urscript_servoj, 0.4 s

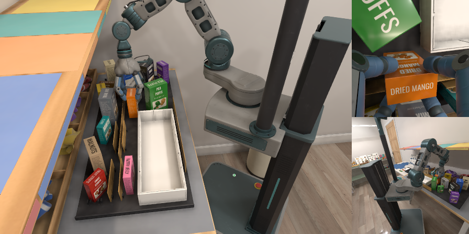R joints 17 -47 25 104 -23 53 -34, 489 211 121, -18 16 -97, 16 98 13, 52, tips 0 -36 156, 37 0 157, 0 35 157, -36 0 157. Torso joints 591. Base. Camera -158 868 704, 42 -66 -62, -85 -53 -1
servoj([0.2909, -0.8121, 0.4351, 1.8230, -0.3960, 0.9256, -0.5870])
rq_move(172)
set_thumb([0.000, -0.036, 0.156])
set_index([0.037, 0.000, 0.157])
set_middle([0.000, 0.035, 0.157])
set_ring([-0.036, 0.000, 0.157])
set_torso([0.591])
set_base([0.000, 0.000, 0.0000])

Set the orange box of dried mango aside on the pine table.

servoj([0.2128, -0.8702, 0.2367, 1.8692, -0.4417, 0.9823, -0.3649])
rq_move(196)
set_thumb([0.000, -0.024, 0.153])
set_index([0.017, 0.000, 0.149])
set_middle([0.000, 0.015, 0.149])
set_ring([-0.018, 0.000, 0.150])
set_base([0.000, 0.000, -0.0002])
